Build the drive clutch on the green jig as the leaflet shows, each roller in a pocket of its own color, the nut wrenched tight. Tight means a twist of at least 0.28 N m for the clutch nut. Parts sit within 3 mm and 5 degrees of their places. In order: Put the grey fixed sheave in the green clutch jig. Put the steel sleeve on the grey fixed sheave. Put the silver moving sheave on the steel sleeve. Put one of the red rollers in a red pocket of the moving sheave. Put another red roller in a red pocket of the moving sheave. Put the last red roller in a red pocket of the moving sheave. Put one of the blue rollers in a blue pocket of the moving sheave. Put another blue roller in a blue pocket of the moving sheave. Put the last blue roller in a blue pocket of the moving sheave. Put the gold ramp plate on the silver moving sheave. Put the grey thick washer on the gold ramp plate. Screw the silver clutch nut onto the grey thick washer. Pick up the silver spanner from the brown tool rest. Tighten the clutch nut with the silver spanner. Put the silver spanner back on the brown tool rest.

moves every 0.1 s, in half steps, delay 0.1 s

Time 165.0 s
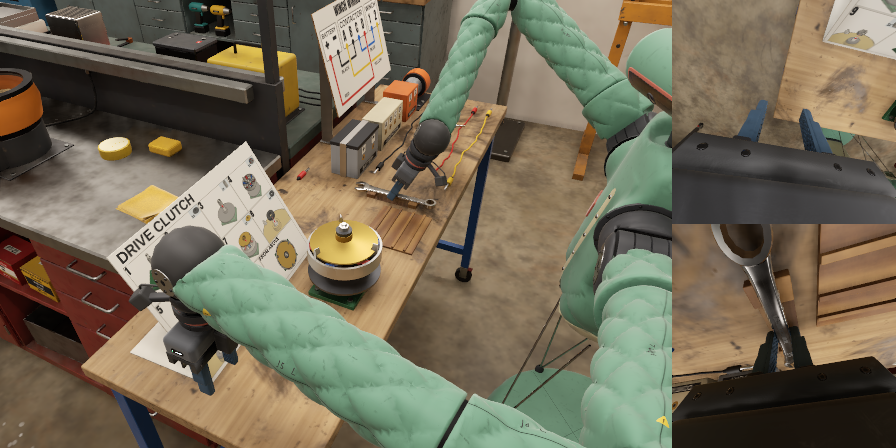C538 R536698541463591520455501411019e619583619 L457654363501600500542499591046e565616299

hold
hold
R503498499
R503486499
R502466501
R503444504499500502530e521478497
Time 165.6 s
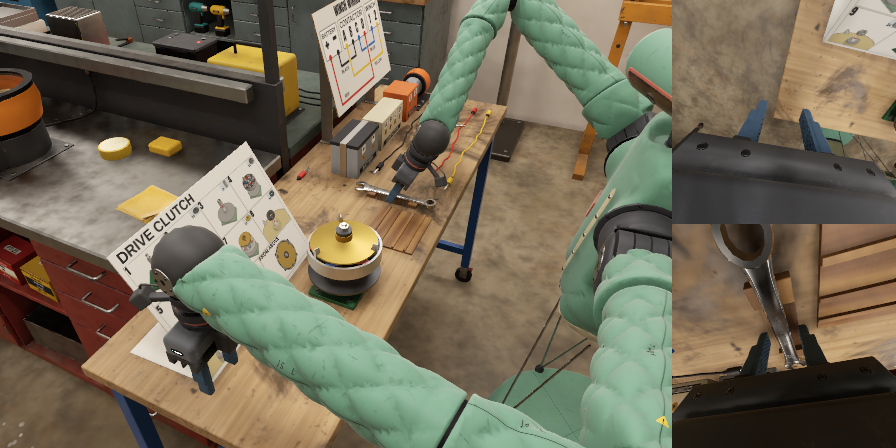C538 R536698540463591520455501411040e619583619 L457654363501600500542499591046e565617299

R505426503e531468495
R506414501e534466494
R505408498e532466493
R504420497e525472494
R503440499e516482494
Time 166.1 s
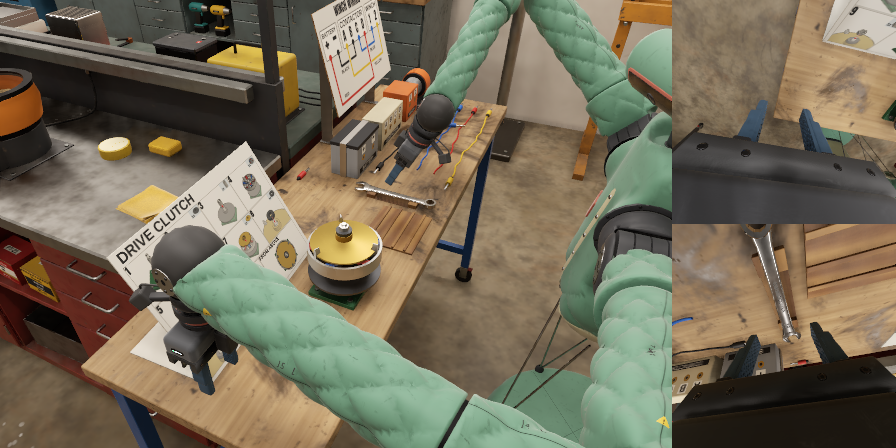C538 R536679541463591520455501411070e629575619 L457653363501600500542499591046e565617299

R501462503e506492496
R501482503
R502492501
hold
hold
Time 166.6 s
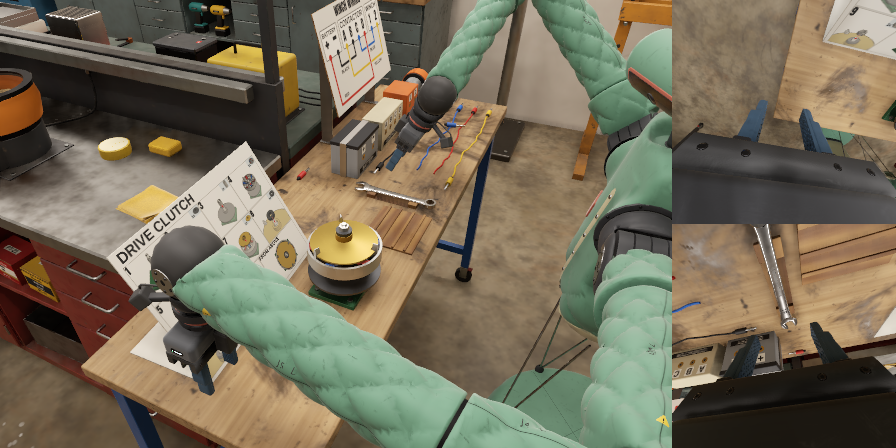C538 R536671541463591520455501411070e634572618 L457654363501600500542499591046e565616300

hold
hold
hold
hold
hold
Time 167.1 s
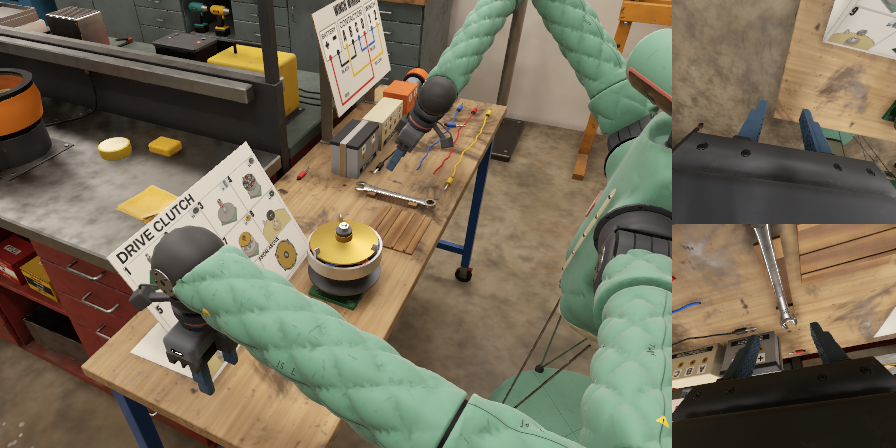C538 R536671540463591520455501411070e633572618 L457654363501600500542499591046e565617299

hold
hold
hold
hold
hold
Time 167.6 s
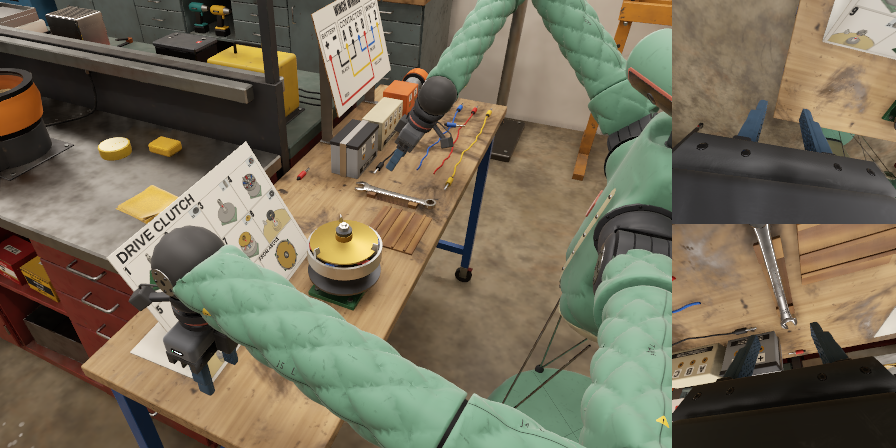C538 R536671540463591520455501411070e633572618 L457654363501600500542499591046e565617299

done
